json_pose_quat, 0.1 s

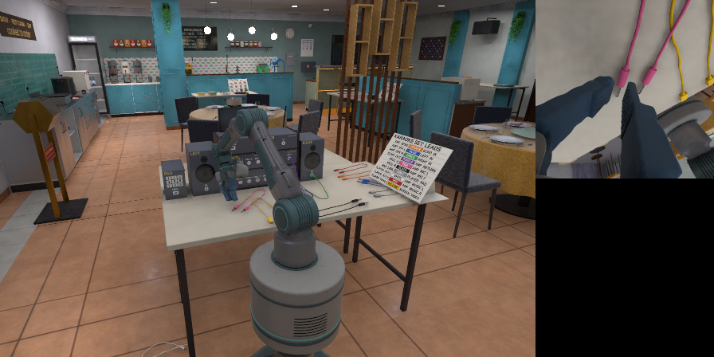R 518 162 851, -44 -17 -88, -54 -74 41, 17. Base. Camera -931 313 1511, 91 -20 -36, -22 -98 -1
{"arm": {"position": [0.518, 0.162, 0.851], "rotation": [0.156, 0.914, -0.327, -0.183], "gripper": 0.017}, "base": [0.000, 0.000, 0.000]}

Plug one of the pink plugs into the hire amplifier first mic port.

{"arm": {"position": [0.516, 0.158, 0.845]}}
